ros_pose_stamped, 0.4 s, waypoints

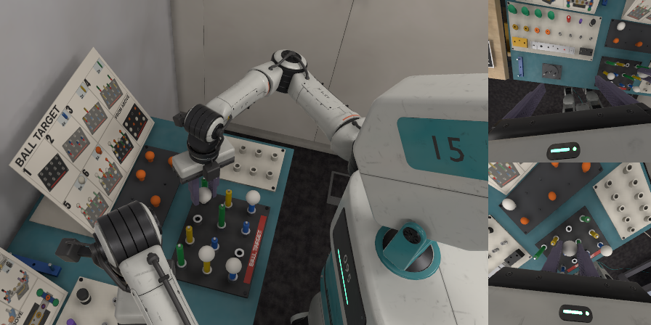R 395 -289 1017, 1 0 -100, -87 -48 -1, 36. L 470 59 1216, 0 0 -100, 0 -100 0, 128. Camera 374 313 1949, -7 -60 -80, -100 4 6
right_pose: {position: {x: 0.3952, y: -0.2890, z: 1.0173}, orientation: {x: -0.861, y: 0.508, z: -0.007, w: 0.002}}
right_gripper: {position: 0.0359}
left_pose: {position: {x: 0.4695, y: 0.0591, z: 1.2162}, orientation: {x: 1.000, y: 0.001, z: -0.001, w: 0.000}}
left_gripper: {position: 0.1280}

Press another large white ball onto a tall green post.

right_pose: {position: {x: 0.3506, y: -0.2868, z: 1.0189}, orientation: {x: -0.860, y: 0.510, z: 0.001, w: 0.001}}
right_gripper: {position: 0.0001}
left_pose: {position: {x: 0.4695, y: 0.0588, z: 1.2159}, orientation: {x: 1.000, y: 0.001, z: 0.000, w: 0.000}}
